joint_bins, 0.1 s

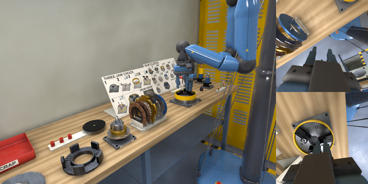R joints -34 -8 102 0 -94 155, 334 -47 108, 0 0 -100, -86 51 0, 12. L joints 3 -13 127 0 -113 -72, 340 229 218, 1 0 -100, -93 -36 -1, 38. Torso joints 844. Base. Camera 166 1216 533, 40 -86 -33, -91 -40 -7

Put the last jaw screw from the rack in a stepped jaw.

128 128 128 128 128 132 1 128 128 128 128 128 128 103 128 128 128 128
